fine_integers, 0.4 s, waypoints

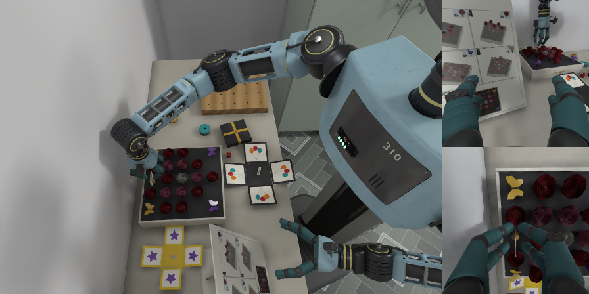R 542 -311 866, -3 -6 -100, -94 34 1, 5, tips 18 -9 131, 19 12 131, -19 18 131, -19 -18 131. L 276 63 885, 80 -54 -26, -56 -83 0, 112, tips 19 66 131, 19 -66 131, -19 -66 131, -19 66 131. Base. Camera 483 142 1642, -20 -49 -85, -92 39 -1
54249,-31051,86554,17706,-25206,543,540,1807,-950,13140,1857,1210,13107,-1857,1775,13085,-1857,-1759,13125,27561,6346,88536,21472,-6589,16419,11170,1856,6605,13107,1857,-6608,13104,-1857,-6606,13105,-1857,6612,13103,0,0,0

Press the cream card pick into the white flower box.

54265,-31034,86558,17712,-25214,541,0,1907,-450,13140,1857,434,13111,-1857,1786,13152,-1857,-1766,13151,27558,6351,88538,21463,-6581,16423,11170,1856,6612,13103,1857,-6616,13100,-1857,-6615,13100,-1857,6616,13100,9,1,1
